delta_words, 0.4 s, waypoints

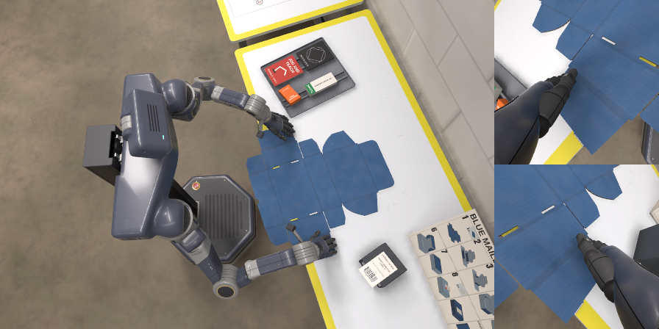R 79 1530 174, -27 95 -17, 81 32 49, 29, tips 55 104 74, 26 141 100, 4 155 101, -18 145 97, -40 122 85. L -66 1529 674, -33 94 -1, -94 -33 -2, 29, tips 56 -104 74, 26 -141 100, 4 -154 102, -18 -145 97, -40 -122 85. Base. Camera 2353, -10 94 33, 99 10 0

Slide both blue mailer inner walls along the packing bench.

R left 3 up 17 away 4 tipaway 1 ccw 2 tipleft 1 close 3i500503496m501496504r500500501 L right 10 up 20 away 3 tipnear 4 ccw 1 tipright 1 close 2t500500500i501497496m501504504r500501501 B500500500
